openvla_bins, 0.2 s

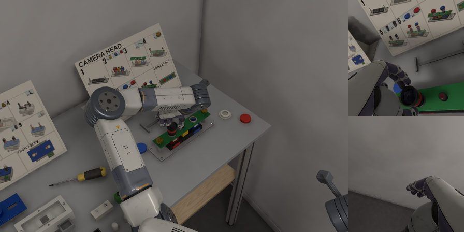R 434 291 868, 0 70 72, 95 -21 21, 96, tips 15 -12 123, 21 106 124, 4 106 125, -13 107 122, -28 104 102. L -8 32 1341, 0 69 72, 90 32 -31, 44, tips 15 -17 124, 24 -76 125, 7 -76 125, -10 -40 66, -22 -39 59. Base. Camera 1097, 0 -70 -72

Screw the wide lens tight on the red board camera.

128 128 128 128 128 128 255 128 128 128 128 128 128 128 128 128 128 128 128 128 128 128 128 129 128 127 72 70 116 128 128 128 128 128 128 128 128 128 128 128 128 128 128 128 128 128 128
